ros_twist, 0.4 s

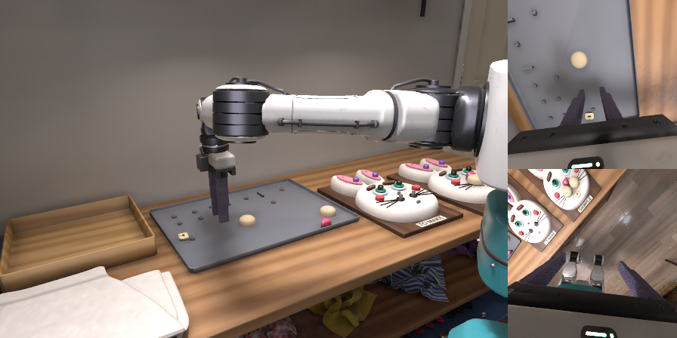R 371 -32 1092, 0 0 -100, 0 -100 0, 128. L 100 690 822, 1 -1 -100, -63 -78 0, 37. Base. Camera -638 216 1238, 84 43 -33, 45 -89 -3

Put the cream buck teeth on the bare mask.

right_twist: {linear: {x: 0.000, y: 0.000, z: 0.000}, angular: {x: 0.00, y: 0.00, z: 0.00}}
right_gripper: {position: 0.128}
left_twist: {linear: {x: -0.118, y: 0.155, z: -0.019}, angular: {x: 0.00, y: 0.00, z: -0.22}}
left_gripper: {position: 0.037}
cmd_vel: {linear: {x: 0.000, y: 0.000}, angular: {z: 0.000}}
